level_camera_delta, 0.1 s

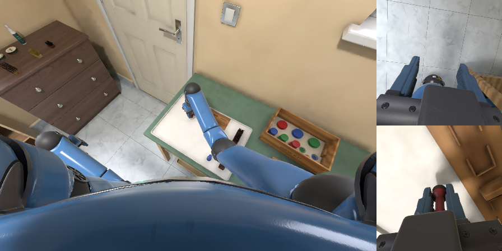R 19 761 466, -1 100 1, 83 0 55, 24. L -549 701 223, -25 96 17, 57 0 82, 66. Base. Camera 817, 0 89 46, 100 0 0

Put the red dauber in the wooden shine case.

R551469497499503499476 L500499500 B500500500
